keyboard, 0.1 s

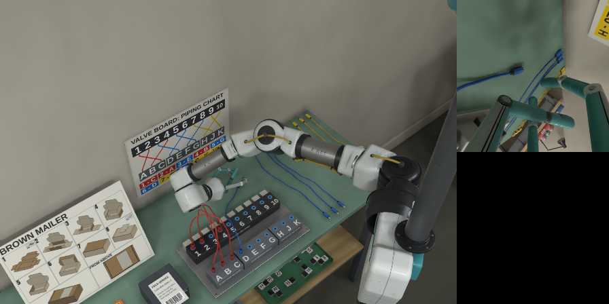R 10 1510 1232, 55 49 68, 30 -87 39, 49, tips 0 54 154, 17 10 200, -17 10 200. Base. Camera 1565, -1 74 67, 100 2 0

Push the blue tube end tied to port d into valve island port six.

> f4 w1 x1
